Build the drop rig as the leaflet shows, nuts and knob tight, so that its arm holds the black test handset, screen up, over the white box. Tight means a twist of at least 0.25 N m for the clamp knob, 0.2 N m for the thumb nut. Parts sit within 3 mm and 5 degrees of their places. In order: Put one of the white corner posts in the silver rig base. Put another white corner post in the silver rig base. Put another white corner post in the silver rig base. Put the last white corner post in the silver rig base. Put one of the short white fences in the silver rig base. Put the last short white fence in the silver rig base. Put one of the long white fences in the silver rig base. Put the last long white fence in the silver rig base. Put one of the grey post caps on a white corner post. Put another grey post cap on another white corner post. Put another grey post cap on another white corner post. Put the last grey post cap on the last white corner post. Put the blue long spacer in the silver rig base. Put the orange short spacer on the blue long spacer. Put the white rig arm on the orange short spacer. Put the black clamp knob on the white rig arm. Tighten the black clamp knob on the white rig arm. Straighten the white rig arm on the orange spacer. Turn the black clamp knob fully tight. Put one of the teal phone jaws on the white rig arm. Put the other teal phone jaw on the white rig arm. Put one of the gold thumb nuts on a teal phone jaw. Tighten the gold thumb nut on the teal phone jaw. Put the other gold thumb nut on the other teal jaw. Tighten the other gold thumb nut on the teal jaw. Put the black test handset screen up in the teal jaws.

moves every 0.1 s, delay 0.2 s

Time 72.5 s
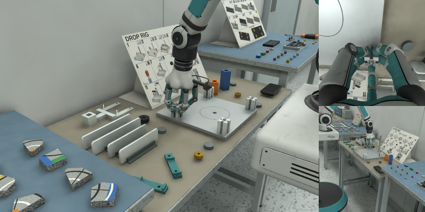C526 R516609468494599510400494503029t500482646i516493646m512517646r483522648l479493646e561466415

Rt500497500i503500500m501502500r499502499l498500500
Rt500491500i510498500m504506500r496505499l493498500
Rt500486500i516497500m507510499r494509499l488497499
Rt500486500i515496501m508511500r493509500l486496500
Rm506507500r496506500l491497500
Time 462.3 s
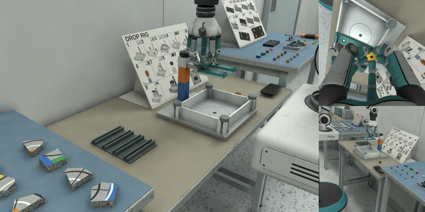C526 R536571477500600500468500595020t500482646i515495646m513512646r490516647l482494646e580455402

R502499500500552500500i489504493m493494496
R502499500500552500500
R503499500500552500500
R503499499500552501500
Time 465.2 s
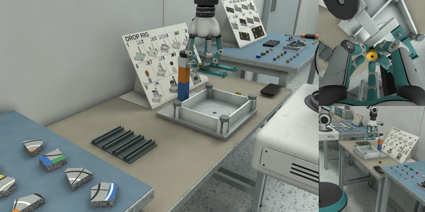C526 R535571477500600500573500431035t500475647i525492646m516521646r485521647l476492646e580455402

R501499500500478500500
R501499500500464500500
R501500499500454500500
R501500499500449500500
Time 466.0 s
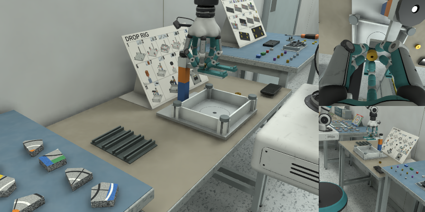C526 R535571477500600500597500524035t500475647i525492647m515521647r485521647l476492646e580455402

R501499500500448500500
R501499499500448500500
R501499499500448500500
R501499500500448500500
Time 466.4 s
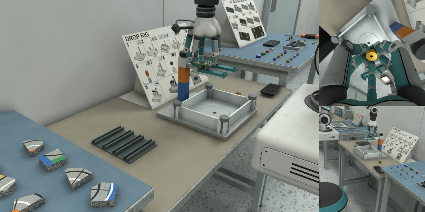C526 R536571477500600500552500585035t500475647i525492647m515521647r485520647l476492646e580455402

R501499500500448500500
R501499500500448500500
R501499500500448500500
R501499500500448500500
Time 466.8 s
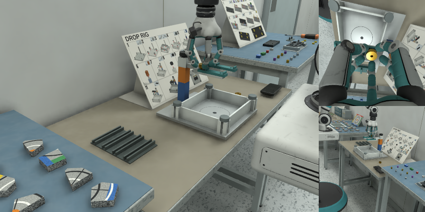C526 R536571477500600500477500597035t500475647i525492647m515521647r485520647l476492646e580455402

R501500500500448500500
R501500499500448500500
R501499499500448500500
R501499499500448500500
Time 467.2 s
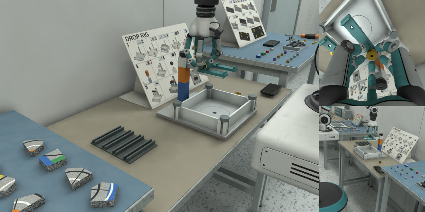C526 R536571477500600500410500544035t500475647i525492647m515521647r485520647l476492646e580455402

R501499499500448500500
R501499499500448500500
R501499500500448500500
R501499500501448500500
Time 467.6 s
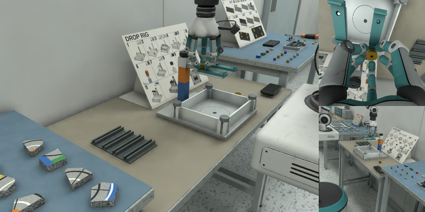C526 R536571477500600500403500477035t500475647i525492647m515521647r485520647l476492646e580455402

R501499500501448500500
R501499499500448500500
R501500499500448500500
R501500500500448500500
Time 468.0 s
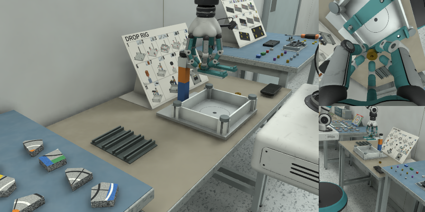C526 R536571477500600501447501415035t500475647i525492647m515521647r485520647l476492646e580455402

R501499500500455500500
R501499500500465500500
R501499500500478500500
R501499500500491500500
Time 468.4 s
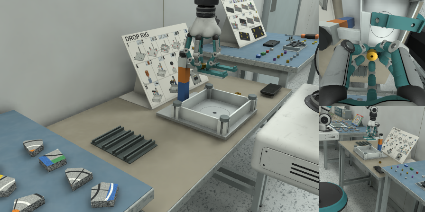C526 R536571477500600500521500402035t500475647i525492647m515521647r485520647l476492646e580455402

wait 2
Rt500502500i498501500m498498500r501498500l501500500
Rt500505500i495501500m497495500r503496500l504501500
Rt500505500m497495500r503496500
Rt500505500i495502500m496495500r503496500l504502501
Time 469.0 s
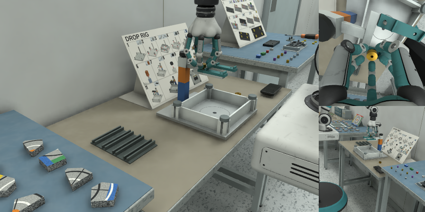C526 R536571477500600500529500404033t500476647i524492647m515520647r486520647l476492646e580455402

Rt500505500i495502500m499499499r503495500l504502500
Rt500505500i495502500r503495500l505502500
Rt500501500i495502500r501499500l506502500
Rt500503498i497501498m497496498r503496497l503501498
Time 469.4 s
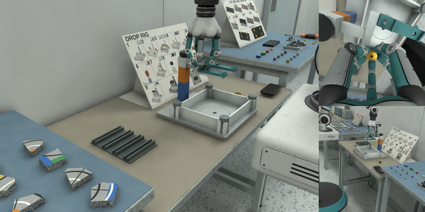C526 R536571477500600500529500404024t500481647i519494647m513517648r488516647l480494647e580455402

Rt500506496i492502495m494493496r506492494l507502495
Rt500509495i488503492m492489494r509488492l511503493
R501500500500502500500i487503493l512504494
R501499500500512500500t500507497i490502495m494492496r507490494l510503495
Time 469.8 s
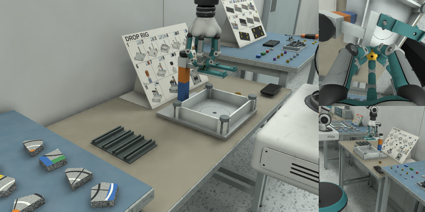C526 R536571477500600500529500404020t500483646i517495646m511515646r489515647l482494646e580455402

R500499500500525501500t500506497i492502496m495495497r506491495l508502496
R500499500500538501500
R501499500500547500500t500507497i490503495m493493496
R500500500500551500500t500508496i489503494m492492495r507489494l510503495
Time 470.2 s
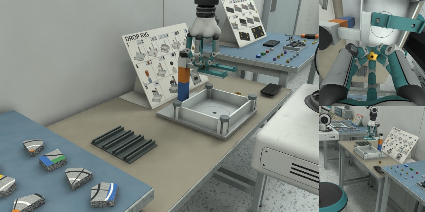C526 R536571477500600500503500400020t500483646i517495646m512515646r490515647l482495646e580455402

R500500499500552500500i488503493m492491494r507488492l511503494
R500499499500553500500
R500499500500552500500r507488493
R500499500500552500500m492492495r507489494
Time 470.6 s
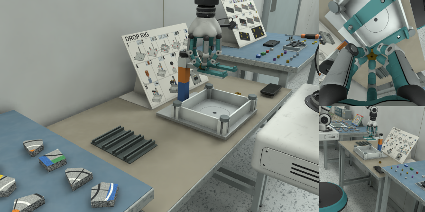C526 R536571477500600500426500433019t500483647i517494646m511514646r490514646l483494646e580455402

R500499500500552500500
R500499500500552501500
R500499500500552501500
R501499500500552500500
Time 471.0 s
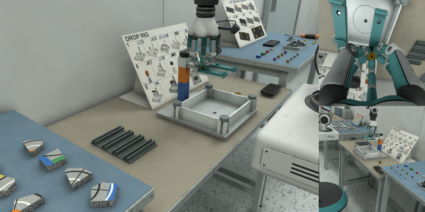C526 R536571477500600500400500495019t500482647i517494646m511514646r490514647l483494646e580455402

R501499500500552500500
R501499500500552500500
R501499500500553500500
R501499499500553500500m491493494r507489493
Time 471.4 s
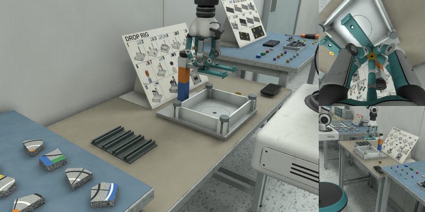C526 R536571477500600500425500567019t500483646i517494646m512514646r490514647l483494646e580455402

R501499499500552501500
R501499499500552501500
R501499500500552500500
R501499500500552500500
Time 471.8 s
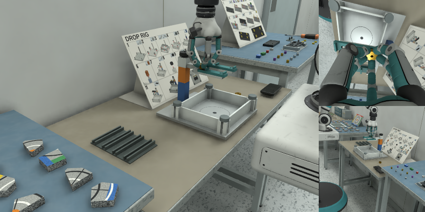C526 R536571477500600500505500600019t500483646i517495646m511514646r489514647l483494646e580455402

R501499500500552500500i488502494
R501499500500552500500
R501499500500552500500
R502499500500552501500
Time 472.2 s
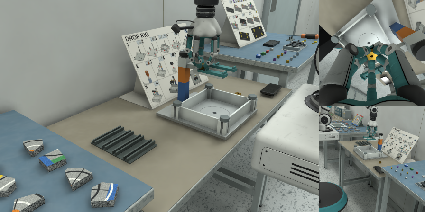C526 R535571477500600500567500575019t500482647i517494646m511514646r489514647l483494646e580455402

R501499500500552501500
R501499500500552500500
R501499500500552500500
R501499500500552500500
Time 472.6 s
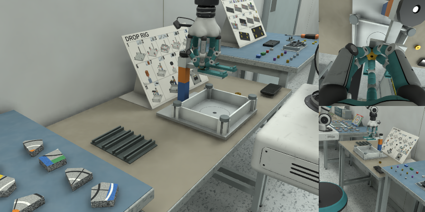C526 R536571477500600500600500506019t500482647i517494646m511514646r489514647l482494646e580455402

R501499500500544500500
R502499501501533500500
R502499501501519500500
R501499500500507500500
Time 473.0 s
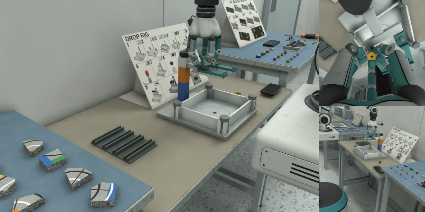C526 R536571477500600500577500436020t500482647i517494646m511514646r489514647l482494646e580455402

Rt500509496i489501495
Rt500508496i491500496m493494496r507490494l509504496
Rt500506497i494500497m495496497r505493496l506503497
Rt500502499i497500499m498498499r502497498l503501499
Rt500499500i500500499m500500499r500500499l500500499
